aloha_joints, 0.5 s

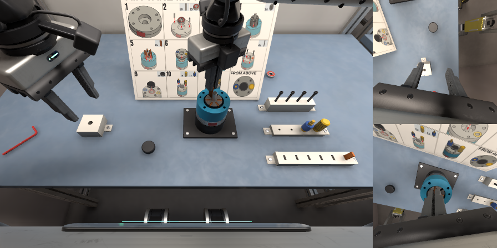R joints 99 26 -95 103 -83 87 47, 409 -61 149, 0 0 -100, 49 -87 0, 3. L joints 109 59 -94 132 -75 92 -38, 313 199 192, 0 0 -100, -93 36 0, 50. Torso joints 376. Base. Head 0 57. Camera 110 0 436, 54 0 -84, 0 -100 0
[1.903, 1.037, -1.646, 2.308, -1.303, 1.613, -0.671, 0.46, 1.724, 0.457, -1.659, 1.804, -1.444, 1.523, 0.828, 0.03, 0.376, 0.000, 0.000, 0.000, 0.000, 1.000]

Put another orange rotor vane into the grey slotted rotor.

[1.902, 1.037, -1.646, 2.307, -1.303, 1.613, -0.672, 0.46, 1.707, 0.454, -1.671, 1.799, -1.462, 1.508, 0.827, 0.00, 0.376, 0.000, 0.000, 0.000, 0.000, 0.998]
